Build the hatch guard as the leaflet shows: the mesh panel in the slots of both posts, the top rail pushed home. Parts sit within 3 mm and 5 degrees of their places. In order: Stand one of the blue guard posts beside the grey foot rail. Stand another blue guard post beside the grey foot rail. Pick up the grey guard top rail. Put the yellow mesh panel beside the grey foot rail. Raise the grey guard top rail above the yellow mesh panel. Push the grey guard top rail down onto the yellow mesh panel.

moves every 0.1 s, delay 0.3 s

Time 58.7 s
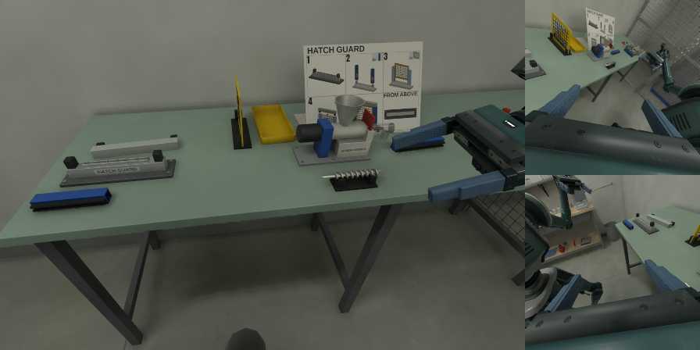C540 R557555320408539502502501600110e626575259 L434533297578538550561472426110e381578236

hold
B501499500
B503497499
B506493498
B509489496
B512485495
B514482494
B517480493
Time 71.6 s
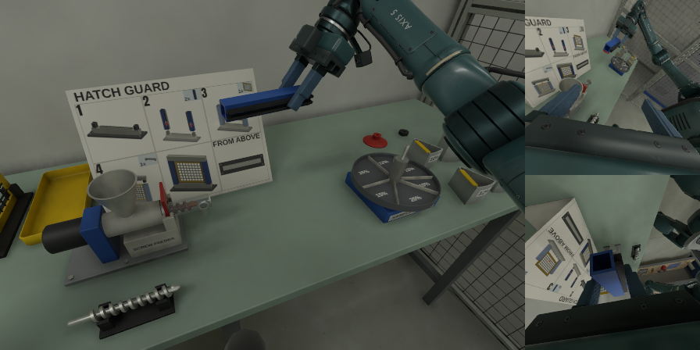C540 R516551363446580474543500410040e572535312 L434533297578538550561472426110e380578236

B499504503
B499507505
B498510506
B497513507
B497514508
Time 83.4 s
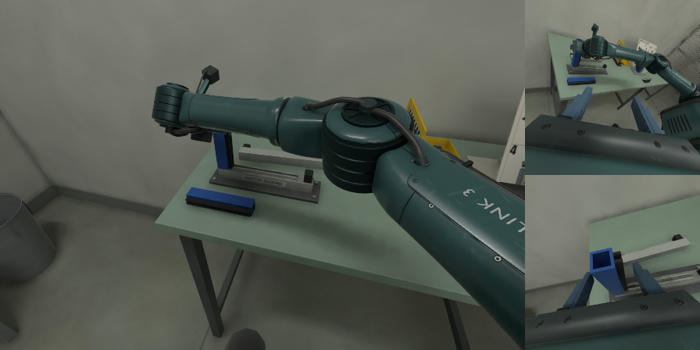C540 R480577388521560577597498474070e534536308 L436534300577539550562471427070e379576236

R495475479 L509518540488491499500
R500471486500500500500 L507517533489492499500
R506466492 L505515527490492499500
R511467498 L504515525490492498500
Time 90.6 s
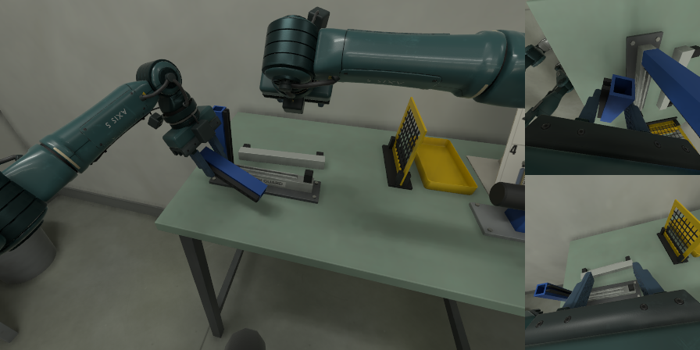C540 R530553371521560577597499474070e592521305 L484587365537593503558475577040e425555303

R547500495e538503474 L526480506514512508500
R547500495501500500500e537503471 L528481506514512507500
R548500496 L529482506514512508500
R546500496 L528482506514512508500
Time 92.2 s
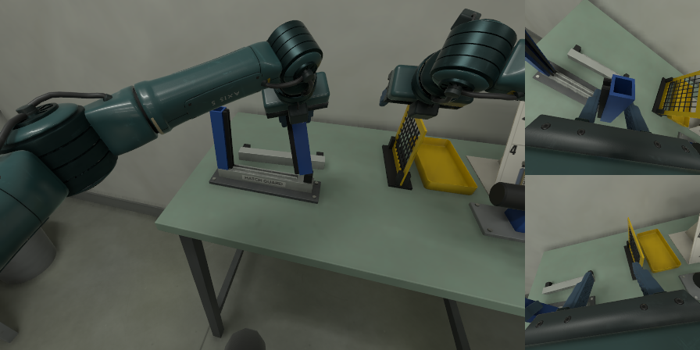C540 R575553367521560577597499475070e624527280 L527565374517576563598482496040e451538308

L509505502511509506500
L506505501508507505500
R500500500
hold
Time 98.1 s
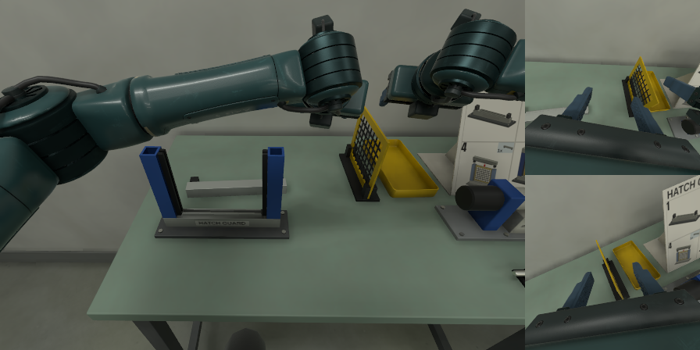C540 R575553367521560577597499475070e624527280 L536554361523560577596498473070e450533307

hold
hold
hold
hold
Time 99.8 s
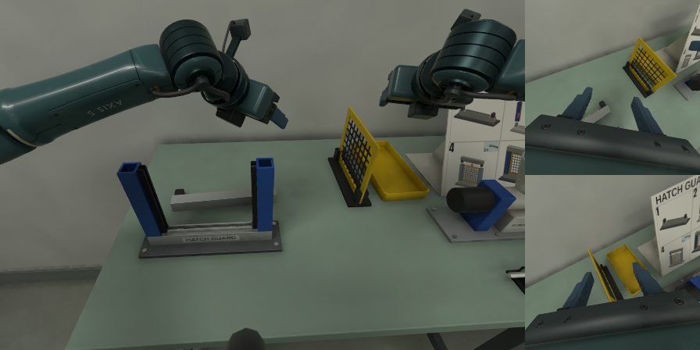C540 R575553367521560577597499475070e624527280 L504558362547567557576503435070e410540298

L458526500497515504500
L461529499497516504500
L464532499497517504500
L466538499497517504500
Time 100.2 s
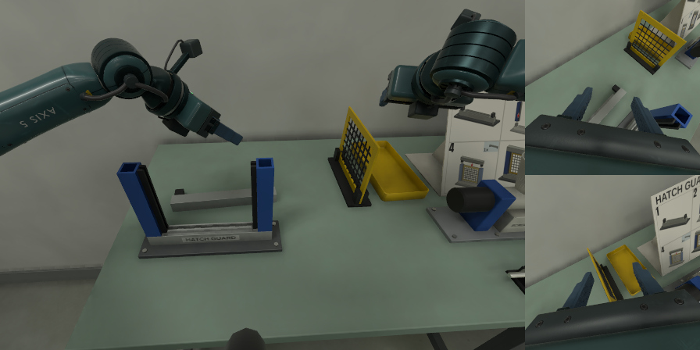C540 R575553367521560577597499475070e624527280 L485567362555571543559503419070e398546290

L470541499497518504500
L476548499497519504500
L483549499497518504500
L491543499497515504500
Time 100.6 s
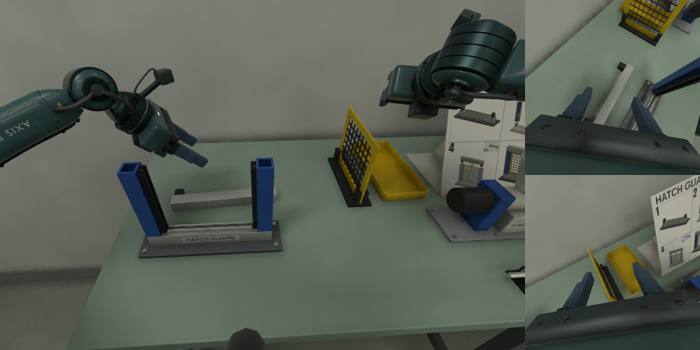C540 R575553367521560577597499475070e624527280 L470581362560576526538503407070e395552286

L497531499498511503500
L499517499
hold
hold
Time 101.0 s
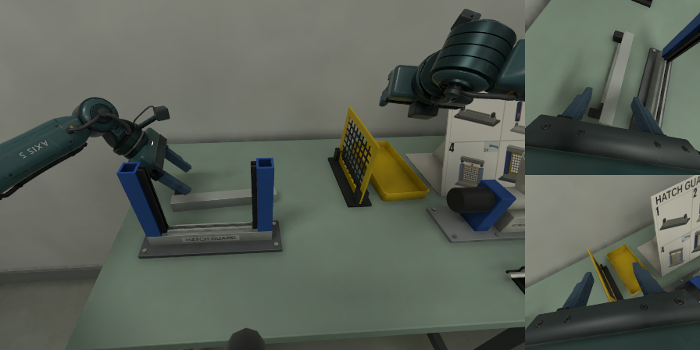C540 R575553367521560577597499475070e624527280 L464599362560579509515500401070e400558289

hold
L508508502500501500497
L515516503500501500497
L519522502
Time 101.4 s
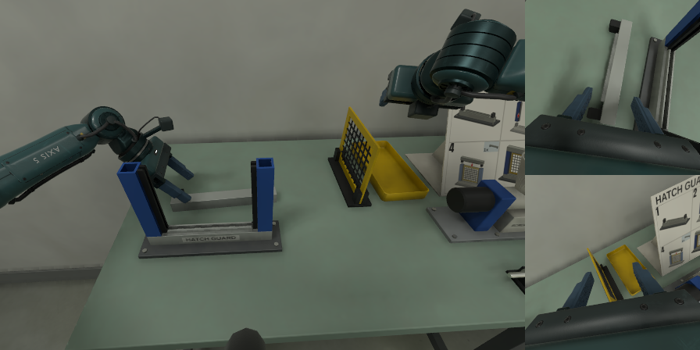C540 R575553367521560577597499475070e624527280 L464602361560580507512500401070e400558289

L518523502
L516521502
L514518502
L508510501501500500500
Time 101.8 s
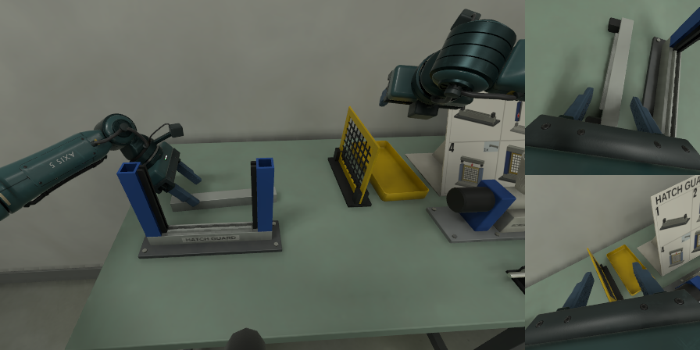C540 R575553367521560577597499474070e624527280 L470609362560580506511500401067e405562291

L503504500
hold
hold
L500500500500500500460
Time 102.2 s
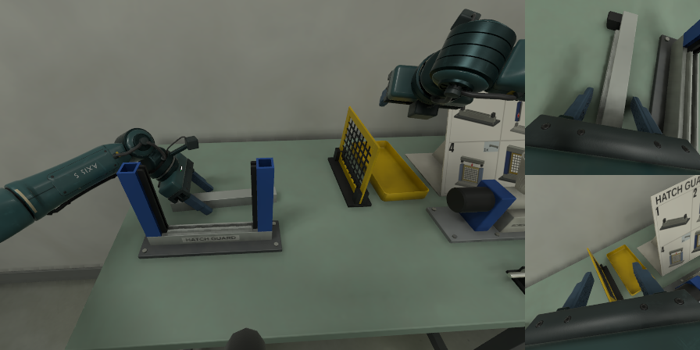C540 R575553367521560577597499475070e624527280 L474615363560580507511500401067e408564292

L500500500500500500460
L500500500500500500460
L500500500500500500460
L500500500500500500460
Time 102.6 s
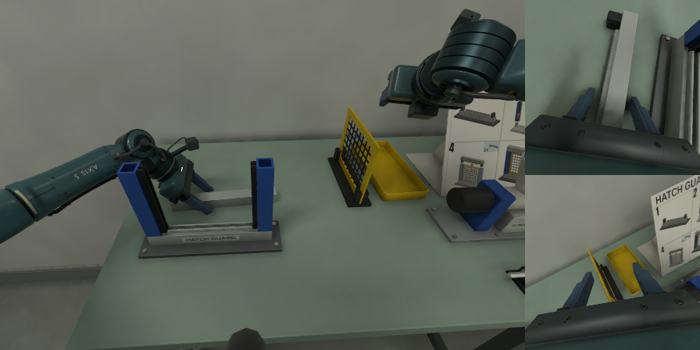C540 R575553367521560577597499475070e624527280 L474615363560580507511500401053e408564292

L500500500500500500490
R500501501 L500498500500500500490
R497504503497497500500 L500488500500500500490
R493508507494493501500 L500476500
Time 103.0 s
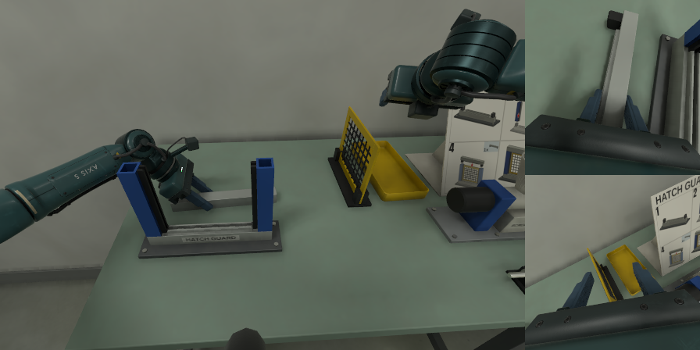C540 R575553367521560577597499475070e624527280 L474615363560580507511500401038e408564292

R489512510491489502500 L501470501
R487516512489487502500 L501474500
R488518514488487501500 L500484500
R489518514488487501500
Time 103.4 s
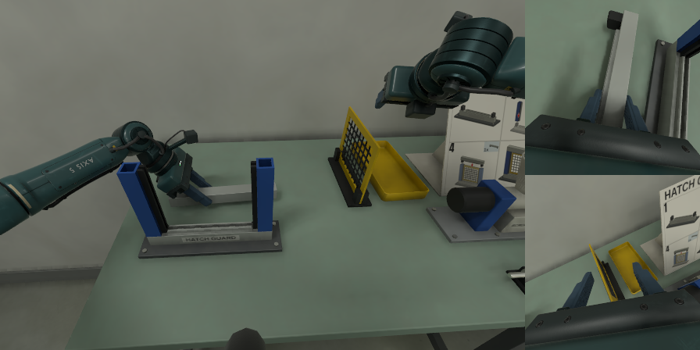C540 R572556370513566574599499483070e623528282 L474607363560580507511500401038e406561292

R491516512491489501500
R494512509494492501500
R498507505
hold
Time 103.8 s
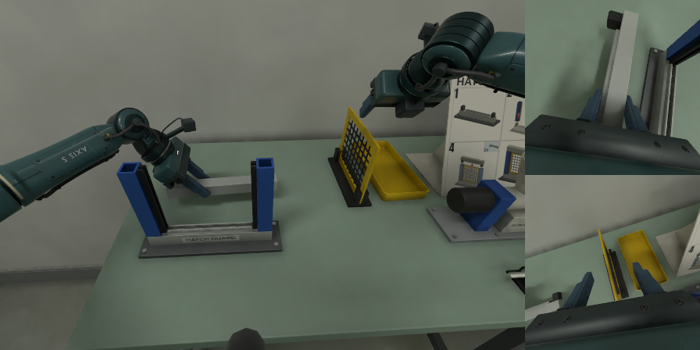C540 R568564375500578563600499501070e620529286 L474604363560580507511500401038e406559292

R500500499500500501500
hold
hold
R498510506500499499465
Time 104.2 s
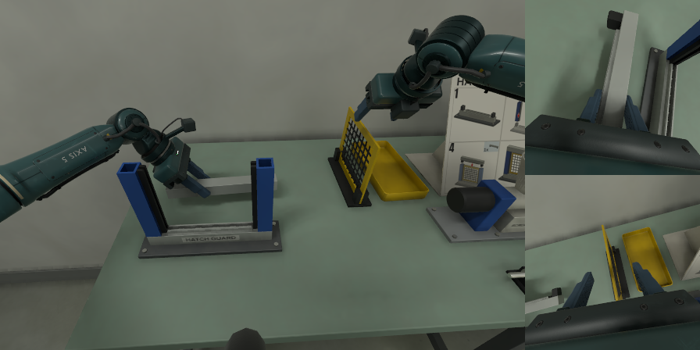C540 R567566376497579561600500505070e619529287 L474604363560580507511500401038e406559293

R495519512
R495525516
R497523517
R498523516500499500500
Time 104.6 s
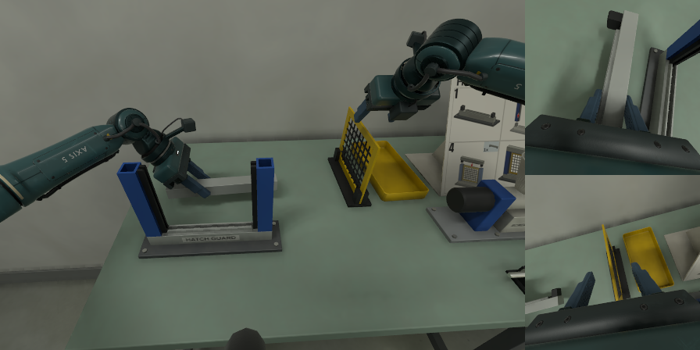C540 R566570379497579561600500506057e618531289 L474604363560580507511500401038e406559293

R499519514e491504509
R500511509
hold
hold
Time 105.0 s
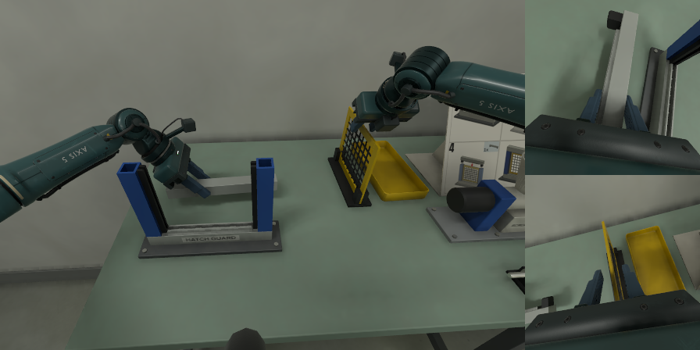C540 R565579385496580561600500507035e614534293 L474604363560580507511500401038e406559292

hold
hold
hold
R500500499500500500465
hold
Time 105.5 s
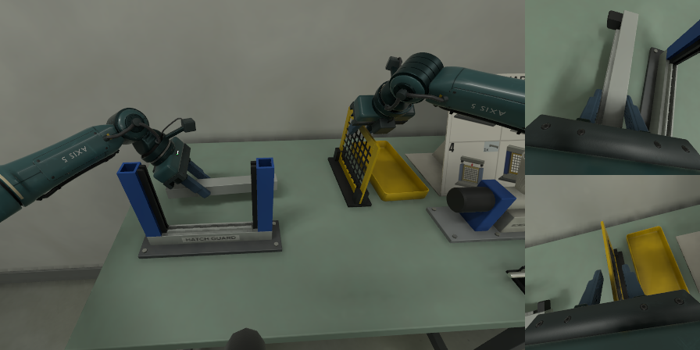C540 R565580386496579561600500507035e613534293 L474604363560580507511500401038e406559292

R500500500
hold
hold
hold
hold
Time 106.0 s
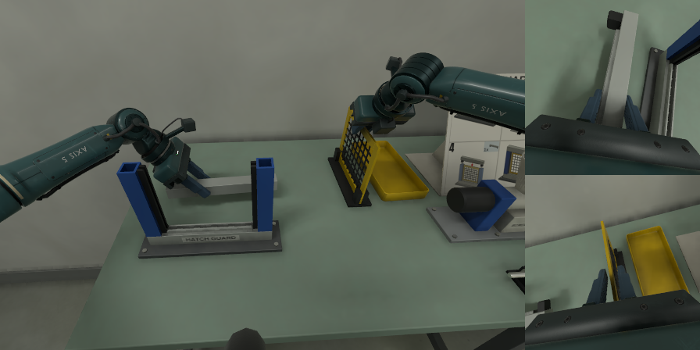C540 R565580386496579561600500507010e613534293 L474604363560580507511500401038e406559293

hold
R500493500
R500481500
R500470500
R499464499
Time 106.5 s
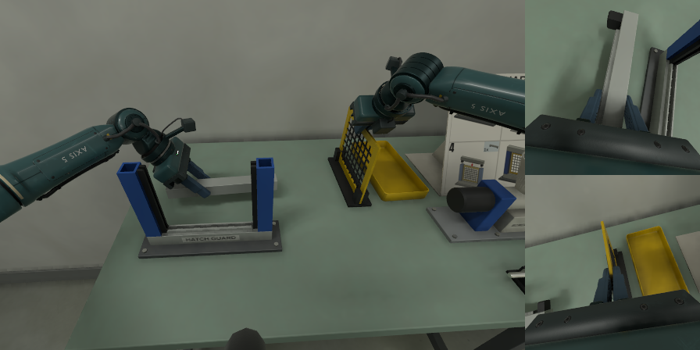C540 R565580386496579561600500507005e613533293 L474604363560580507511500401038e406559293

R497465498500497500500
R493468496500493500500
R486471492500488500500
R478470488500483499500
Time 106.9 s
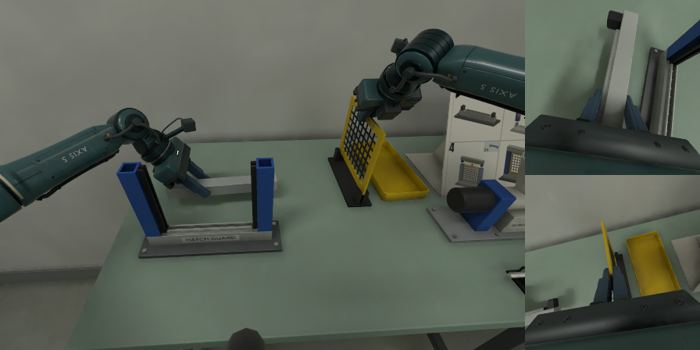C540 R565567386496579561600499507005e613529293 L474604363560580507511500401038e406559292

R470469484500480499500
R464468481500480500500
R459468478500480500500e492486503
R456469475500480500500
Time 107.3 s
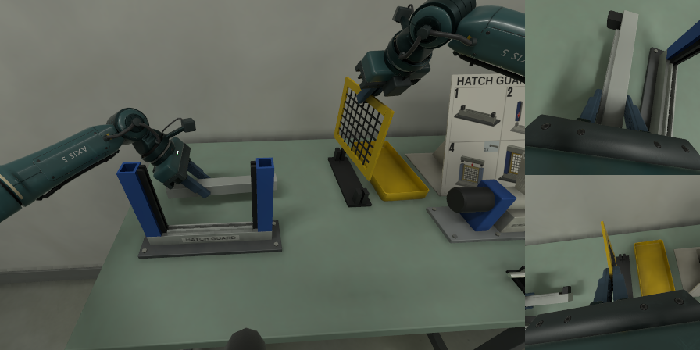C540 R558555383485580558596499526005e612525293 L474604363560580507511500401038e406559292

R455471474500481499500
R453472474500482500500
R453474473500482500500
R453476472499482500500
